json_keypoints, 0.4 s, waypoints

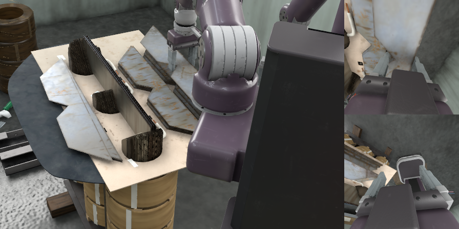R 406 82 165, 0 0 -100, 0 -100 0, 94. L 545 401 88, 0 0 -100, 71 -71 0, 63. Camera -731 88 902, 76 20 -62, 30 -95 6
{"right": {"points": [406.4, 81.9, 285.4, 406.1, 138.7, 165.3, 406.1, 24.7, 165.5]}, "left": {"points": [545.3, 400.9, 208.3, 574.3, 371.4, 88.3, 515.9, 430.1, 88.3]}}

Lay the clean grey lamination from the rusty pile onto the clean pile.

{"right": {"points": [406.2, 81.8, 285.4, 406.0, 138.7, 165.3, 406.1, 24.7, 165.4]}, "left": {"points": [528.6, 420.1, 260.9, 555.0, 392.9, 140.9, 502.0, 447.1, 140.8]}}
